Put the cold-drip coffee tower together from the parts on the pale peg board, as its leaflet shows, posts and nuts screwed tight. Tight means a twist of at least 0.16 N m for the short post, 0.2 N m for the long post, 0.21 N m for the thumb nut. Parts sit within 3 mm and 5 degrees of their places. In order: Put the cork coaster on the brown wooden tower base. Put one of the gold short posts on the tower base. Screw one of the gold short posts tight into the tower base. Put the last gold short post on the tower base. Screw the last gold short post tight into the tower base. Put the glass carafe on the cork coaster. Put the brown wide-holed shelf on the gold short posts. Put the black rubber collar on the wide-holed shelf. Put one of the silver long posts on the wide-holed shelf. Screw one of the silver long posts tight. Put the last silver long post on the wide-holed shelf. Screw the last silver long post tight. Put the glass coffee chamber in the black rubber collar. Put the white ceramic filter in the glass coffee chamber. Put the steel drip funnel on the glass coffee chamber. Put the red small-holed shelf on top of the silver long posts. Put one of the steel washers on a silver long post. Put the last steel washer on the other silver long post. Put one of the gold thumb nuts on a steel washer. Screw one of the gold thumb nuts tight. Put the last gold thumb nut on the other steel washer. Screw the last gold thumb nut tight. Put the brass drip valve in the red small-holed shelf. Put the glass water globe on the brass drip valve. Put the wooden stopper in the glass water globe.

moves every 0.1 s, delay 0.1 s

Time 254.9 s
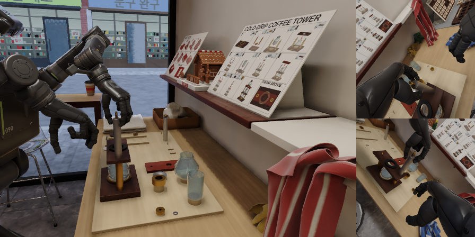C517 R434564398501600500583499556063t515508625i524585626m506586626r490540566l478539559e378521315 L453559440500600500401500513022t515472624i524434625m506435625r490460565l478461559e412488519

L500499501501441500500t500501500i500505500m500504500r500500501
L499499501501447500500i500505500m500499500
L499499501501463500500i500505500e497496462
L498499502500480500500t501494499i500500499m500502499
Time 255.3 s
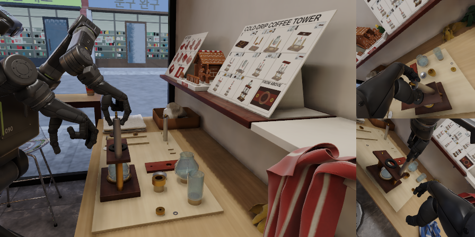C517 R434564398501600500583499556063t515508625i524585626m506586626r490540566l478539559e378521315 L453559440501600500417501444021t514473624i524439626m506435625r490460566l478461559e410484498

L498499502500500500500t501490498i499502499m500505499r500500498l501500499
L499500502500519501500t501492499r500500497l501500497
L499500502500540501500i499504499r500500497e503504537
L499500501500553500500t499492498r500500497l501500497
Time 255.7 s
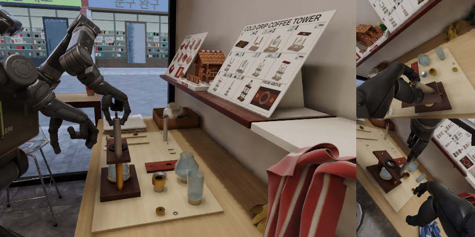C517 R434564398501600500583499556063t515508625i524585626m506586626r490540566l478539559e378521315 L453559440500600500406500465019t516471625i524438625m506437625r490460563l479461557e410484504

L499500501500559500500t499490497i499505498r500500497e507518559
L499500501500558500500t499489497m500504498r500500497l500500498
L499500501499553500500i499506498m500505498r500500497l500500498
L499499501499549500500t498490497l500500498e511535540
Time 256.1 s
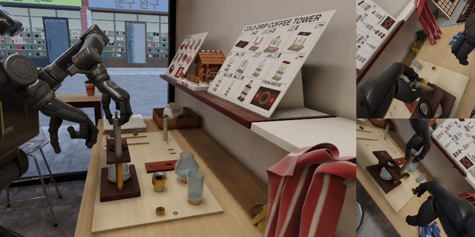C517 R434564398501600500583499556063t515508625i524585626m506586626r490540566l478539559e378522315 L453559440500600501411500545018t516470624i524438625m507437625r490460560l479461554e414494527

L499499500499547500500r500499497l500499498
L500500501499546500500
L500500501499545500500
L499499501499545500500t500489497i499505499r499499499l500499499
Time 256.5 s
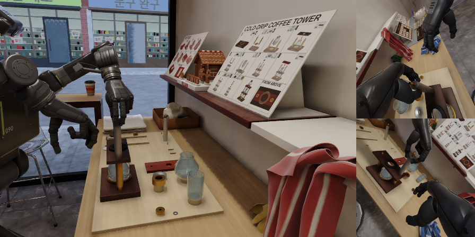C517 R434564398501600500583499556063t515508625i524585626m506586626r490540566l478539559e378522314 L453559440500600500458500591018t515471624i524438625m507437625r490459557l479460552e420510536

L499499501499546500500
L500500501500550500500
L499500501500555500500r500498499l500499499e522527468
L499500500500559500500
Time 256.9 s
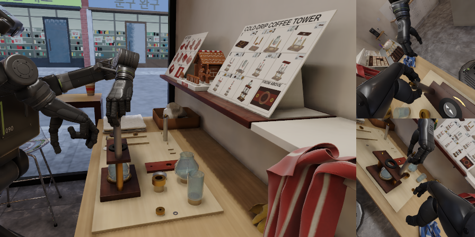C517 R434564398501600500583499556063t515508625i524585626m506586626r490540566l478539559e378522314 L452559440500600500530500596018t515471624i524438625m507437625r490458556l478458551e429525529

L499500500500560500500e517512449
L498499500500550500500
L498499500500533500500
L498499500501518500500
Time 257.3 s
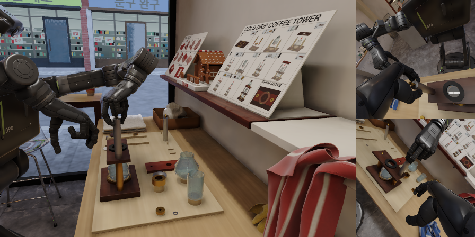C517 R434564398501600500583499556063t515508625i524585626m506586626r490540566l478539559e378521315 L452559440499600498584501554018t515471624i524438625m507437625r490457556l478458551e434529512

L498499500501507500500
hold
hold
L499499500501492499500t499492498i500503499m500503499
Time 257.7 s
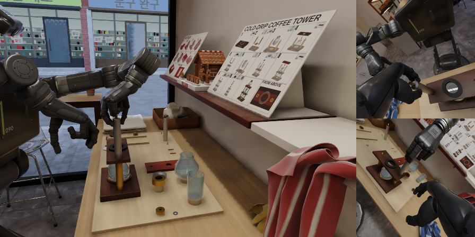C517 R434564398501600500583499556063t515508625i524585626m506586626r490540566l478539559e378521315 L452559440499600499587501549018t515471624i524439625m507438625r490457556l478458551e435529510

L499500500501483499500t500498500i500501500m500501500
L499500501500473499500t500501500i500499500m500499500e495496527
L499499501500465500500t501501500i500498500m500499500
L499499501500461500500t501501500i500498500m500498500
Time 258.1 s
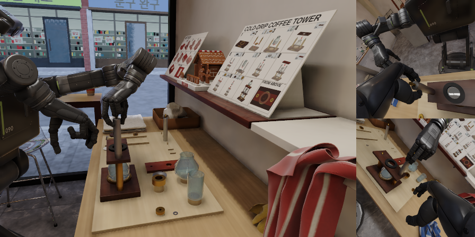C517 R434564398501600500583499556063t515508625i524585626m506586626r490540566l478539559e378522314 L452559440500600500564500577021t514473624i524437625m507436625r490457556l478458551e433528520

L499498501500462500500t501502500i500497500m500497500e488490532
L499499501499469500500t500504500i500496500m500496500
L499498501499478499500t500496500i499503500m500503500r500503510l501503509
L499500501499488500500t500493500
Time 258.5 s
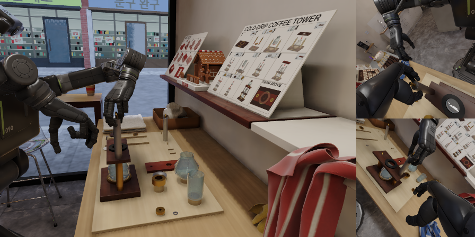C517 R434564398501600500583499556063t515508625i524585626m506586626r490540566l478539559e378521314 L452559440500600500524500597026t515475625i524435625m507434625r490458558l478459553e428524530

Li500505500
L499500501500500500500t500499500i500505500
Lt501495498i500502499
Lt501490497i499503498m499504498r500500498l500500498
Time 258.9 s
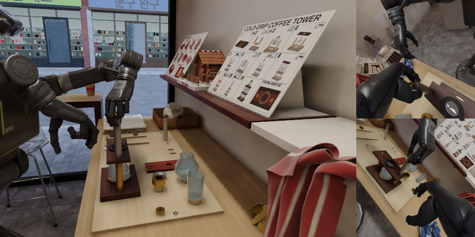C517 R434564398501600500583499556063t515508625i524585626m506586626r490540566l478539559e378521314 L452559439500600499520501598020t515473625i524439626m507437625r490460566l479461559e428524531

Lt501485496i499504498m499505498r500500497
L499499501i499505499r500500497l501500497
L499499501500501500500t501487497r500500497
L499499500500508500500i499506498m500505498r500500497l501499497
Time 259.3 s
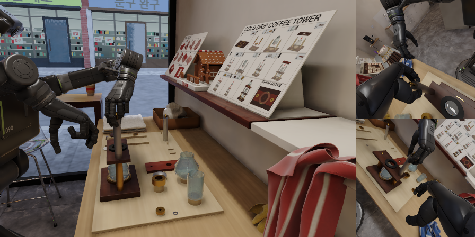C517 R434564398501600500583499556063t515508625i524585626m506586626r490540566l478539559e378521314 L452559440500600499521501598018t515471624i524438626m506437625r490460562l479461556e428524531

L499499500500516499500t501488497r500500497
L499499500500527499500e509505479
L499499501500535500500r500499497l500500498
L499499501500538500500
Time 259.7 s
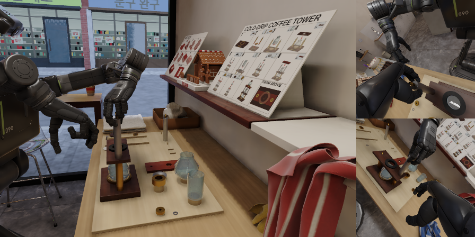C517 R434564398501600500583499556063t515508625i524585626m506586626r490540566l478539559e378522315 L453559440500600499554500584018t516471624i524439625m506438625r490460559l479460554e431527523

L498499501500538500500
L498499501500531500500t498488497r500499498l500499498e507500468
L498498501500523500500
L498498501500512500500
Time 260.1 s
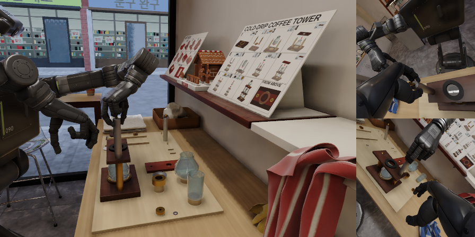C517 R434564398501600500583499556063t515508625i524585626m506586626r490540566l478539559e378522315 L452559440500600499585501552017t518471625i524439625m506438625r490459557l478459551e434528511

Lt496488497m500504499r499498499l500499499
L498499500501501500500
hold
Lt495488497
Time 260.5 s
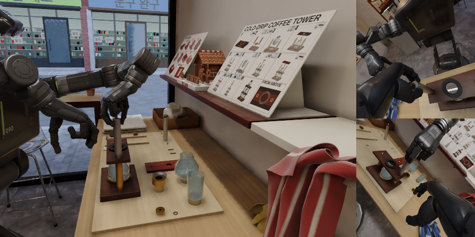C517 R434564398501600500583499556063t515508625i524585626m506586626r490540566l478539559e378522315 L452559440500600500587501549017t518471625i524439625m506438625r490457556l478458550e435528510

L499499501500499500500t496491497i499504499m500503499
L499499500500492500500t499497499i500501500m500501500
L499499500500484500500t500501500i500499500m500499500
L499499501499473499500t500501500e495496527
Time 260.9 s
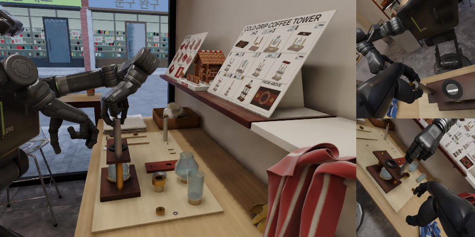C517 R434564398501600500583499556063t515508625i524585626m506586626r490540566l478539559e378522314 L452559440499600500581500559020t518473625i524439625m506438625r490457556l478458550e434529513

L500499501499465499500t500501500i500498500m500498500
L500499502500461500500t500501500i500497500m500497500
L499499501500461500500t500504500i500494500m500495500r500501501l500501501
L499498501499469500500t499503500m500495500r500501502l501503503e488490527
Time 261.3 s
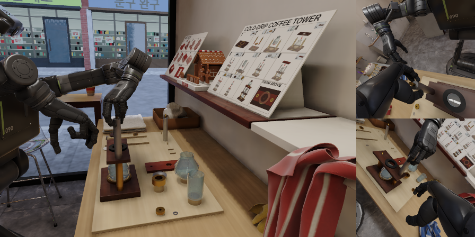C517 R434564398501600500583499556063t515508625i524585626m506586626r490540566l478539559e378521314 L453559440500600500539500592025t517475625i524435625m506434625r490457556l478458551e430526527

L499498501499478500500t498494499i500503500m500503500r500503510l501503509
L500499501499488500500i500504500m500504500
Li500504500m500504500
L499499501t499500500i500505500m500504500
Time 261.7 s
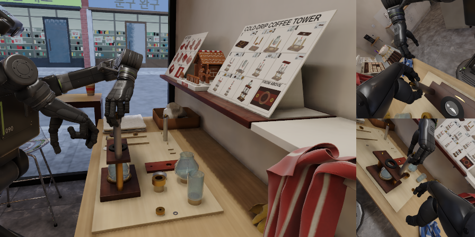C517 R434564398501600500583499556063t515508625i524585626m506586626r490540566l478539559e378522314 L453559440500600499519501598021t516472624i524436625m506436625r490460565l479462559e428524532

Lm500504500
Lt499499500i499500500m501500500
Lt501487497i499503499m500503498r500499499l500499499
Lt502477493i498508497m500507496r500500497l501500497
L499499501500502500500t503472490i498512496m499511495l501500497
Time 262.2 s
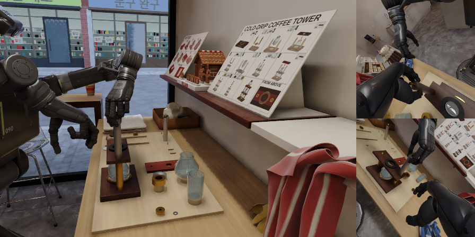C517 R434564398501600500583499556063t515508625i524585626m506586626r490540566l478539559e378522315 L453559440500600499519501598019t516471624i524438625m506438625r490460565l478461559e428524532

L499499501500512500500i498512495m499511495r500500497l501499497
L499499500500523500500t502474490i498513495m500512495r500500497l501499497
L499499500500528500500i498514495m500512495e510506477
L498499500500530500500t499474490r500499497l500500498
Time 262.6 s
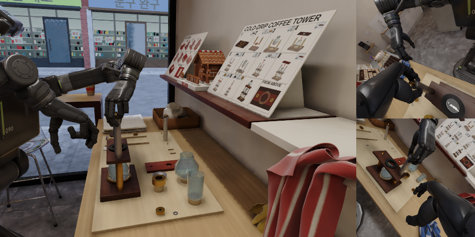C517 R434564398501600500583499556063t515508625i524585626m506586626r490540566l478539559e378522315 L453559440500600499540501592016t519470624i523438625m506439624r490460561l479460555e431527526

L497498501500530499500
L497499501500530500500t496474490m500510496r500499497l500500498
L498499501501530500500
L498499501501528500500e505500470
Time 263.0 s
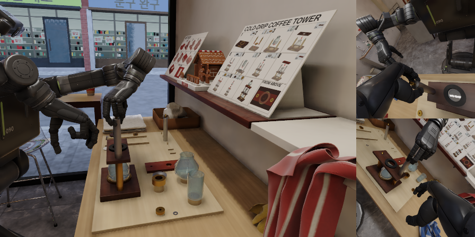C517 R434564398501600500583499556063t515508625i524585626m506586626r490540566l478539559e378522314 L453559440500600499575501566015t521469624i524438625m505440624r490459558l479460553e434529514

L498499501500518500500t492475490r500499498l500499499
hold
Lt488475490m501507496r500499499l500499499
L498499502501501500500
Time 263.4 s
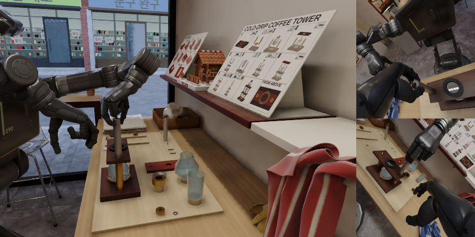C517 R434564398501600500583499556063t515508625i524585626m506586626r490540566l478539559e378521315 L453559439500600498587501549015t524469624i524438625m505441624r490458556l478459551e435529510

hold
Lt487475490r500499500l500499500
L497499502501499500500t495482494i499511496m500506497
L497499503501493500500t496493498i500504499m500502499
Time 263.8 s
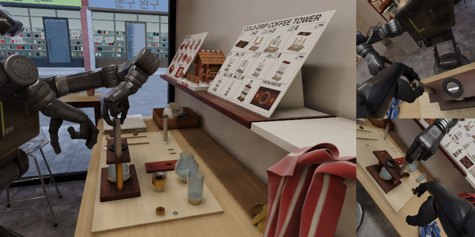C517 R434564398501600500583499556063t515508625i524585626m506586626r490540566l478539559e378522315 L453559439500600499587501549015t522469624i524437625m505441624r490457556l478458551e435529510

L497499503500484500500t501500500i500499500m500499500r500501500l500501500
L498499502500473500500t501501500i499498500e495496526
L498499502500464500500t501501500i499497500m500498500
L499499501500460500500t501501500i500497500m500498500
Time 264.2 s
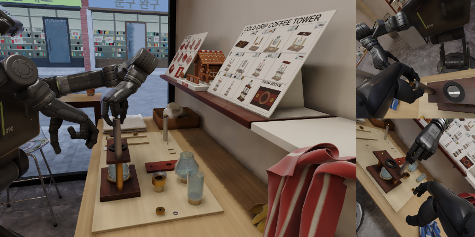C517 R434564398501600500583499556063t515508625i524585626m506586626r490540566l478539559e378521315 L453559440500600499569501572019t522472624i524436625m505439625r490458556l478459551e432528520

L500499501500461500500t499504500i500495500m500494500r500500501l501500501e488490532
L500499501500468500500t496504500m501493500r500502503l501502503
L499499501499477500500t492496500i500503500m502501501r500501510l501502508
L499498500499487500500m501503501
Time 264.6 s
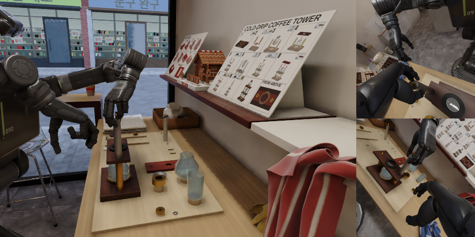C517 R434564398501600500583499556063t515508625i524585626m506586626r490540566l478539559e378522314 L453559440500600500526500597028t520475624i524431625m505432625r490460559l478461553e428524531

L499499501i500505500m500504500
Lt499500500i500505500m500506500
Li500505500
Li500503500m500500499
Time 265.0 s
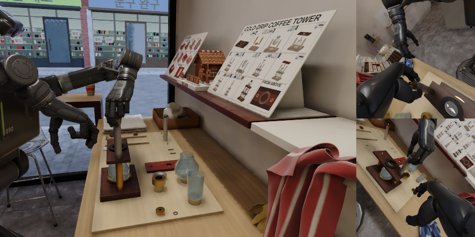C517 R434564398501600500583499556063t515508625i524585626m506586626r490540566l478539559e378522315 L453559440500600499519501598020t515473625i524438626m506437626r490459566l479461559e428524532

L499499501t501484496i499504498m500504497r500500499l500500499
Lt502472490i498509496m499510495r500500497l500500498
L499499502500502499500t502472490i498510496l501500497
L499499501500512499500i498511496m499511495r500500497l501499497
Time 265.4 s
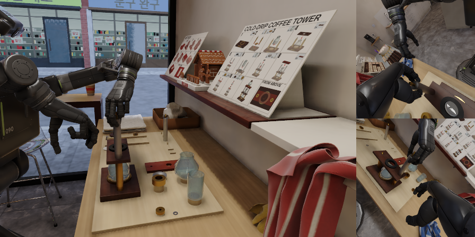C517 R434564398501600500583499556063t515508625i524585626m506586626r490540566l478539559e378522314 L453559440500600499519501598017t515470624i524438625m506438625r490459564l479461558e428524532

L499499500500523500500i498512496m500512495r500500497e509507482
L499499499500529500500l501499498
L499498500500530500500t500471489i498514495m500512495r500500497l500500498
L498499500500529500500t497468487i498516494m500512495l500500498
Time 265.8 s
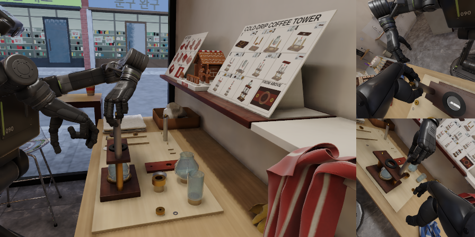C517 R434564398501600500583499556063t515508625i524585626m506586626r490540566l478539559e378522315 L453559439500600499550501587016t521470624i523438625m506440624r490459561l479460555e432527523

L498499501500530500500t494469487i498517494r499500497l500500498e507503472
L497499501501530500500t492470487l500499498
L497499501501528500500t489470487i497518493r500499498
L497498501501518500500
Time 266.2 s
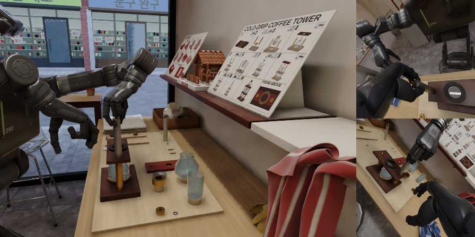C517 R434564398501600500583499556063t515508625i524585626m506586626r490540566l478539559e378521314 L453559439500600499581500558013t527468624i524437626m505442624r490459558l479460552e434529511

L497498502501508500500t485470487m500508496r500499499l500499499
Lt483470487r500499499
Lt482470486
L497498502501499500500t489476490i498514495m501506496
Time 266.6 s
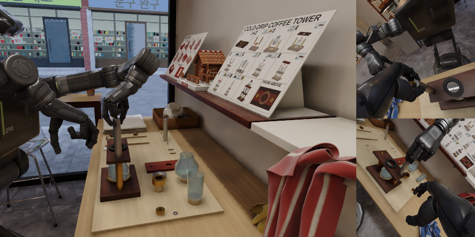C517 R434564398501600500583499556063t515508625i524585626m506586626r490540566l478539559e378521315 L453559439500600499587501549012t527467624i524437626m504443624r490458557l478458551e435529509

L497498502501493500500t495492498i499505499m501502499
L497498503500485500500t501501500i499499500m501500500e497497517
L497498503500473500500t501501500i499498500m500499500
L497498503500464500500t500501500i500498500m500498500r500501500
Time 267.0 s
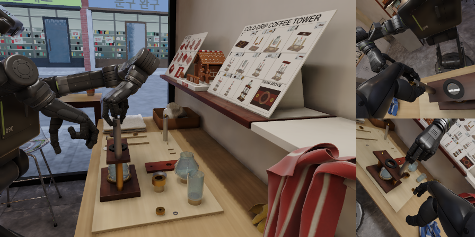C517 R434564398501600500583499556063t515508625i524585626m506586626r490540566l478539559e378522315 L453559439500600499578500562016t527470624i524436626m505442624r490458557l478458551e434528516

L498498502500460500500t500501500i500497500m500498500e489492536
L499499501500460500500t498505500i500495500m500493500r500501502l500501501
L499499501500467500500t493506500m501491500
L499499501499476501500t488497500i500505499m502497500r500501509l501502508
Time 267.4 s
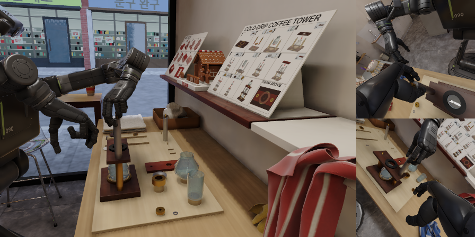C517 R434564398501600500583499556063t515508625i524585626m506586626r490540566l478539559e378522315 L452559439501600500534500594024t526473624i524432626m504436625r490459558l478459552e429525529

L500499501499487500500i500506500m502498501l501502508
Lm501499500e497495504
Lt498500500i500505500
L499498500i500506500m500499500
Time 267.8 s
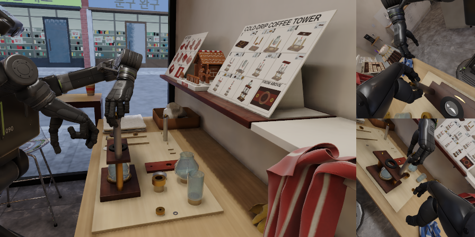C517 R434564398501600500583499556063t515508625i524585626m506586626r490540566l478539559e378521315 L453559440500600500519500598022t517472625i524437626m506432625r490460566l479461559e427523532

L499499500t498498499i499501499
Lt500484496i498505498m500506499r500500499l500499499
Lt502472490i498510496m499512496r500500497l500500497
L499499501500502500500t503466486i498515494m499514494l501500497
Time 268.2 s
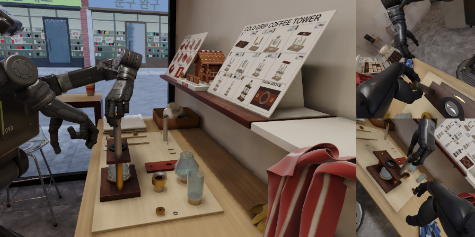C517 R434564398501600500583499556063t515508625i524585626m506586626r490540566l478539559e378521314 L452559440500600500519500598019t516471624i524439625m506435625r490460565l479461559e428523532

L500498499500512500500r500500497l501500497
L500498499500523500500i497516494r500500497l501499497
L499498499499529500500
L499498499500530500500t499470487i496517494m500510496r500500497l500500498e510507474
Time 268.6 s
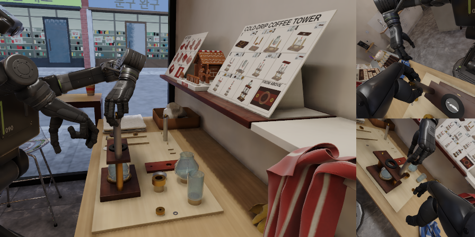C517 R434564398501600500583499556063t515508625i524585626m506586626r490540566l478539559e378521315 L453559440500600500540500592015t520468624i525439625m505437623r491460561l479460555e431527526

L499498498500530500500t497470487l500500498
L499498499500531500500r499500497l500500498
L499498499500531500500e506502469
L499498499500529500500t492472488i497518493r500499498l500499499
